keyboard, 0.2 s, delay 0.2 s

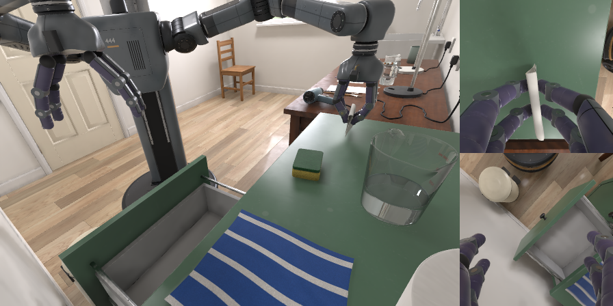R -296 153 458, 0 100 0, 99 0 16, 151, tips 22 -87 176, 22 87 176, -22 87 176, -22 -87 176. L 357 298 673, 0 100 0, -79 0 61, 2, tips 22 7 177, 22 -13 178, -22 -9 178, -22 13 177. Camera 1160, -4 52 86, 100 8 0

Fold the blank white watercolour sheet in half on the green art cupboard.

L> r2 x2 thumb 0 -19 -12 index 0 27 -18 middle 0 26 -19 ring 0 -27 -18
